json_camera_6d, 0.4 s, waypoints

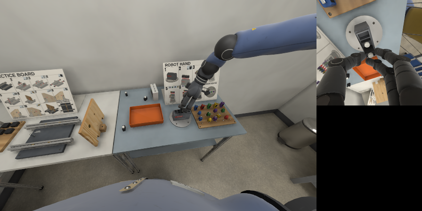R 148 6 649, -35 71 61, -19 59 -79, 9, tips 0 -20 176, 15 22 178, -15 0 174. Base. Camera 612, 0 -66 -75
{"arm": {"position": [0.148, 0.006, 0.649], "rotation": [0.917, 0.391, 0.073, -0.187, 0.585, -0.789], "gripper": 0.009, "thumb": [0.000, -0.020, 0.176], "index": [0.015, 0.022, 0.178], "middle": [-0.015, 0.000, 0.174]}, "base": [0.000, 0.000, 0.000]}

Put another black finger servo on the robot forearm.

{"arm": {"position": [0.148, 0.010, 0.653], "rotation": [0.915, 0.396, 0.080, -0.189, 0.595, -0.781], "gripper": 0.000, "thumb": [0.000, -0.010, 0.173], "index": [0.015, 0.007, 0.173], "middle": [-0.015, 0.000, 0.174]}, "base": [0.000, 0.000, 0.000]}
